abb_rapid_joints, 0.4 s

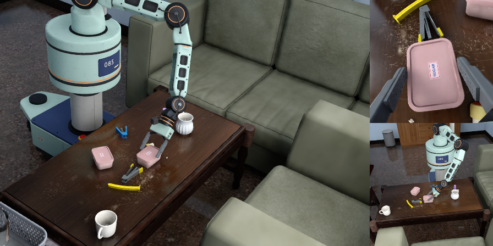R joints -25 92 -36 86 -24 23 -46, 550 -192 471, 0 -75 -66, -100 0 0, 72. Torso joints 6. Camera 1422 -1425 1696, -41 71 -58, 83 56 9
MoveAbsJ [-25.2,91.9,-35.6,85.7,-24.1,23.4,-46.2], vmax, fine, tool0;
g_MoveTo 72.2;
Set_torso [5.7];

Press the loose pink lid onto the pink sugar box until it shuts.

MoveAbsJ [-24.9,91.2,-35.3,86.6,-24.2,22.3,-46.5], vmax, fine, tool0;
g_MoveTo 80.0;
